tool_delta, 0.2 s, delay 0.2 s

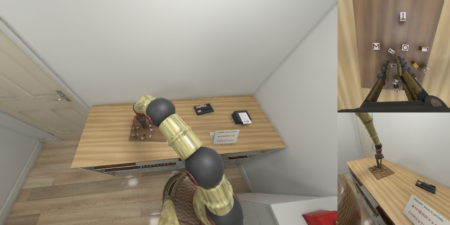R -204 933 467, 0 100 0, 10 -1 -100, 19. Base. Camera 1832, 0 84 55, 100 0 0

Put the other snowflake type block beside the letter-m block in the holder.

R540488468500500498494 B500500500
